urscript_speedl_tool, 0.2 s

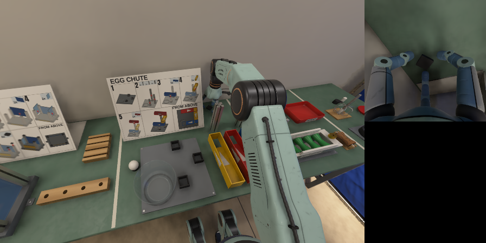R 167 555 619, -2 100 2, -60 0 -80, 55, tips 0 -35 147, 31 18 146, -31 18 147. Base. Head -12 48. Camera 574, 0 74 67, 100 0 0

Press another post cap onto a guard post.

speedl(in_tool([-0.001, -0.001, 0.010, 0.00, 0.00, 0.00]), a=5)
rq_move(157)
set_thumb([0.000, 0.000, 0.000])
set_index([0.000, 0.000, 0.000])
set_middle([0.000, 0.000, 0.000])
set_base([0.000, 0.000, 0.00])
set_head([0.00, 0.00])
